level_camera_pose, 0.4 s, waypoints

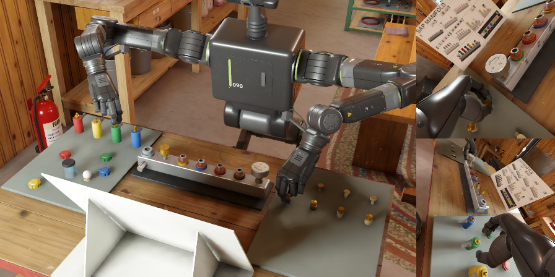R -291 798 1315, 1 100 0, 46 -1 -89, 43, tips 15 18 124, 24 75 125, 6 75 125, -10 40 66, -22 39 59. L 210 863 1024, 1 100 0, 70 0 71, 6, tips 15 -36 123, 24 -55 125, 6 -57 125, -10 -41 57, -22 -41 52. Base. Camera 896, 0 56 83, 100 0 0
R427699579501600500546499411043t500500500i500500500m500500500r500500500l500500500 L553716506501600500570500571006t500500500i500500500m500500500r500500500l500500500 B500500500

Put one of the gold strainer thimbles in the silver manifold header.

Rt500499500 L551702507501600500570500571000t501487496i498508497m500509496r500498498l500499499
